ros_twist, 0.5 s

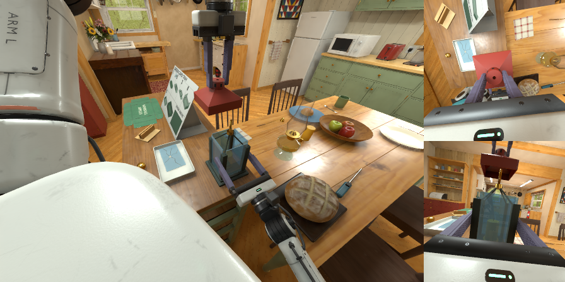R 439 259 110, 33 93 17, 94 -33 0, 112. L 471 371 346, 0 0 -100, 94 -33 0, 46. Base. Head 45 41. Camera 130 59 501, 53 53 -66, 70 -71 0

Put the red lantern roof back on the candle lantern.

right_twist: {linear: {x: 0.000, y: 0.000, z: 0.000}, angular: {x: 0.00, y: 0.00, z: 0.00}}
right_gripper: {position: 0.105}
left_twist: {linear: {x: -0.025, y: -0.099, z: 0.000}, angular: {x: 0.00, y: 0.00, z: 0.00}}
left_gripper: {position: 0.036}
cmd_vel: {linear: {x: 0.000, y: 0.000}, angular: {z: 0.000}}
head: {pan: 0.00, tilt: 0.00}
